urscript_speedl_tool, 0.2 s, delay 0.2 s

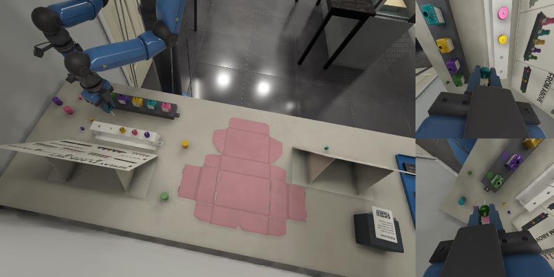R -495 637 613, 0 100 1, 63 1 -78, 21. L -371 671 462, -1 100 0, -46 0 -89, 21. Base. Camera 827, 5 90 44, 100 -6 0

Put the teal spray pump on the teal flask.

speedl(in_tool([0.049, 0.083, 0.062, 0.00, 0.00, -0.04]), a=5) # right
rq_move(222) # right
speedl(in_tool([0.201, -0.158, -0.026, 0.01, -0.02, -1.58]), a=5) # left
rq_move(222) # left
set_base([0.000, 0.000, 0.00])
